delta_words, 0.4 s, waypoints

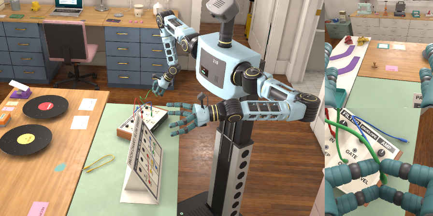R -22 1185 2007, -55 83 7, -14 -18 97, 0, tips 19 -7 110, 19 9 109, -19 6 109, -19 -5 109. L 53 743 1079, -99 15 -5, -6 0 100, 112, tips 19 66 131, 19 -66 131, -19 -66 131, -19 66 131. Base. Camera 1374, 1 54 84, 100 -2 0

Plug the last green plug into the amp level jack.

R right 12 down 15 near 4 tipnear 3 cw 10 tipleft 12 open 1t500506496i500492494m500492494r500508494 L right 0 tipaway 0 B500500500
